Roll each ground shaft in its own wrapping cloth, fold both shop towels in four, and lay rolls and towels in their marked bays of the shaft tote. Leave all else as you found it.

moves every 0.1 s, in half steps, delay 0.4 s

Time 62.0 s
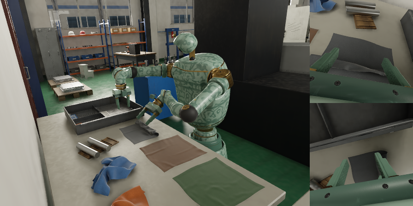C519 R440612563501600499584500554061e450566635 L471625533428553454446500584100e537598490

hold
L501502502
L503504503
L505508502
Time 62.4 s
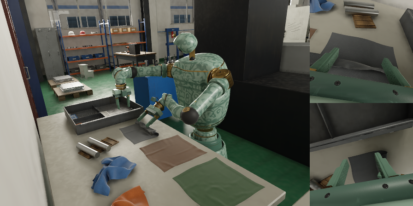C519 R440612563501600499584500554061e450566635 L471628533427549453447501585100e538602491

L506510504
L506510504
L506510504
L506508504
L505506502
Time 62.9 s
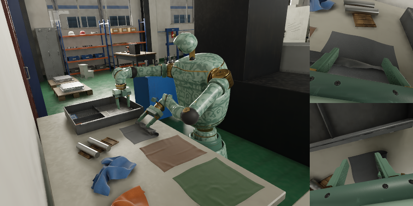C519 R440612563501600499584500554061e450566635 L472629534427549453447501585100e538602491

hold
L503504501
L500498500
L500498500
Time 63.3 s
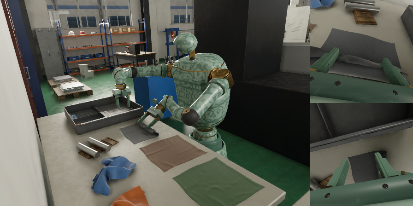C519 R440612563501600499584500554061e450566635 L473631534427549453447501585100e539604492

hold
hold
hold
hold
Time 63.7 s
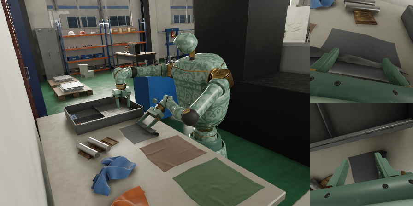C519 R440612563501600499584500554061e450566635 L473631534427549453447501585100e539604492

hold
L503502501
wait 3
L499502498
L494506496
L489508494
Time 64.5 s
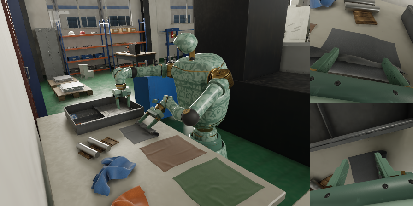C519 R440612563501600499584500554061e450566635 L473631534426549453447501585100e539604492

L488508492
L488510492
L488510492
L486508492
L486510492
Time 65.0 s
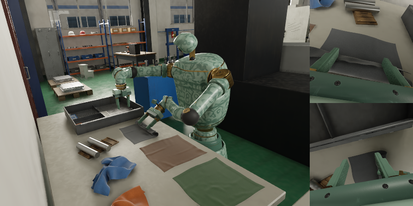C519 R440612563501600499584500554061e450566635 L471632533426549453447501585100e538603491

L488512492
L489512494
L488510492
L486510492
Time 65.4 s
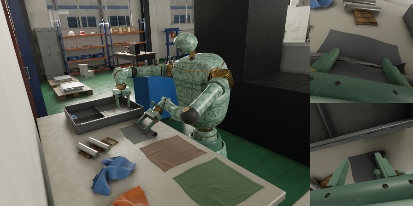C519 R440612563501600499584500554061e450566635 L469633532427549453447502585100e538601491

L486512492
L488512492
L491510493
hold
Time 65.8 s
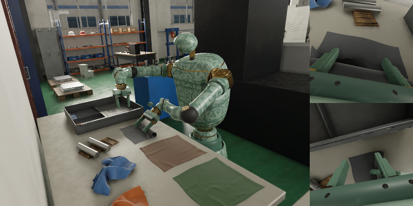C519 R440612563501600499584500554061e450566635 L466635530427549453447502585100e537600490

hold
hold
L500506500
L494508496
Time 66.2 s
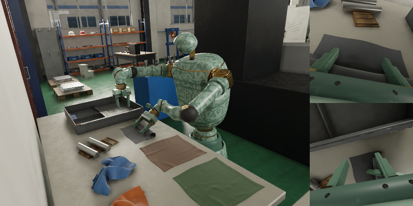C519 R440612563501600499584500554061e450566635 L463636528427549453447502585099e537598490

L491508493
L489510494
L489510494
L491510493
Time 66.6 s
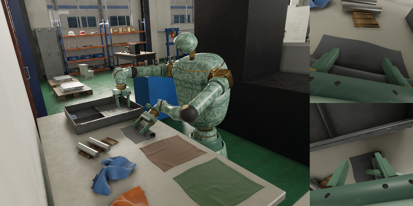C519 R440612563501600499584500554061e450566635 L462636528427549453447502585099e537598490

L491510493
L489512494
L489512494
L488512492
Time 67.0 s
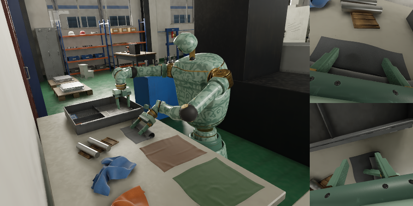C519 R440612563501600499584500554061e450566635 L460637526427549453447502585100e536597490

L491512493
L496510495
hold
hold
